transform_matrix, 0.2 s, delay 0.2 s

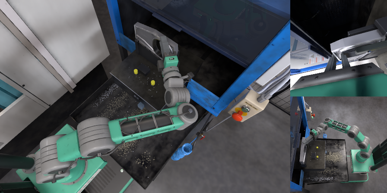R 713 -15 475, 64 77 3, -1 5 -100, 19. Camera 283 -311 1059, 29 29 -91, 66 -75 -3
matrix: 0.769 -0.011 0.639 0.713 -0.638 0.049 0.768 -0.015 -0.040 -0.999 0.030 0.475; gripper: 0.019

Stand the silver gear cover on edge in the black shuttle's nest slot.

matrix: 0.770 -0.017 0.638 0.712 -0.637 0.054 0.769 -0.015 -0.047 -0.998 0.030 0.475; gripper: 0.042
